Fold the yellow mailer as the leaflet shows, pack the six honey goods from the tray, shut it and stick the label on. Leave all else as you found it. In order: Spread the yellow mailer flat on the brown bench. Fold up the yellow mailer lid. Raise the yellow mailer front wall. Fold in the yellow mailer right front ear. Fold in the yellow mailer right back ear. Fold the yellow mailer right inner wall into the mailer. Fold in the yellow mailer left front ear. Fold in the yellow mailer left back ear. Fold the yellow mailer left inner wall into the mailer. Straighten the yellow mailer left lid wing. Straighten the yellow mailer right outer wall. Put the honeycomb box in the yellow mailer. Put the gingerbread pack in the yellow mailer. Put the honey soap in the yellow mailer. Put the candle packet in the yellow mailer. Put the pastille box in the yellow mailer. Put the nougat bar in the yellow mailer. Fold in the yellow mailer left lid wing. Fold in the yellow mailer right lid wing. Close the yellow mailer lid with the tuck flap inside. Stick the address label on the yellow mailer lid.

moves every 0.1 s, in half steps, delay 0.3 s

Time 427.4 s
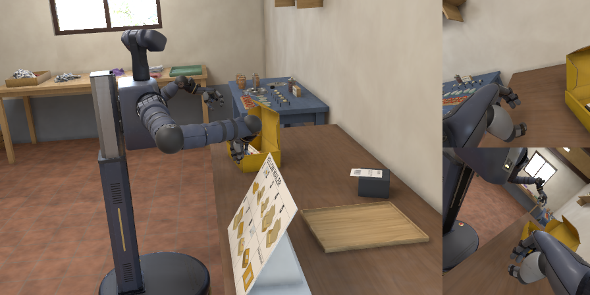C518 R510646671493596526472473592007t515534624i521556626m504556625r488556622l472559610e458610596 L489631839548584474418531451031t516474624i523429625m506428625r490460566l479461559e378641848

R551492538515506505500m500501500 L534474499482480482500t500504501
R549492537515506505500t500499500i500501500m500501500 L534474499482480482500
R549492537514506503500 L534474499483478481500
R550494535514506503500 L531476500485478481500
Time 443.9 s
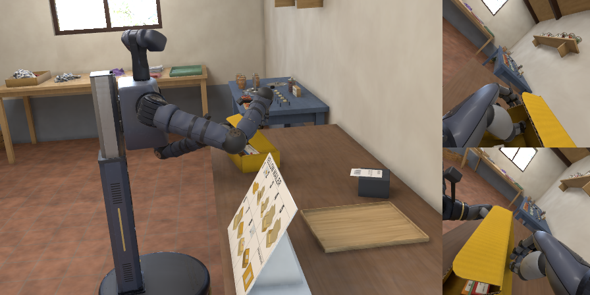C518 R533637749499597524492476597003t514538624i521555626m504556626r488556622l472559610e504624649 L512649789597503523523502403031t515476624i524430625m506430625r490459563l479461558e415677801

Lr500501501e542476547
Le535478537
hold
L497500501r500500501e496502498
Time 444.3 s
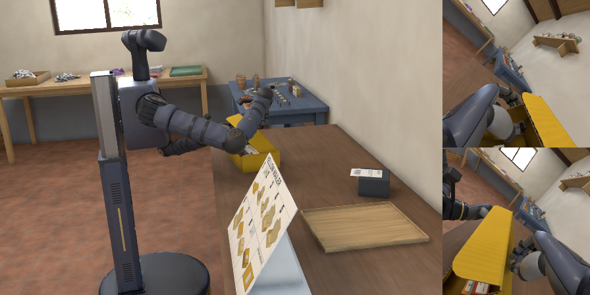C518 R533637749499597524492476597003t515538624i521556626m504556626r488556622l472559610e504624649 L512649789597503523523502403032t515476624i524430625m506430625r490459565l479461559e422674810

L484500497
Rt502499501 L470498492
L456498490
L447498490
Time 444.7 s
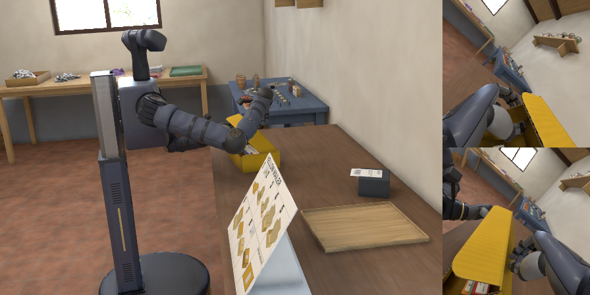C518 R533638749499597524492476597003t515538624i521556626m504556626r488556622l472559610e504624649 L511649790597503523523502403032t515476624i524430625m506430625r490460566l479461559e423673811

L442498487e467504504
Rt502498500 L440500486e467502504
L439502488e465502503
L448496488499500502500
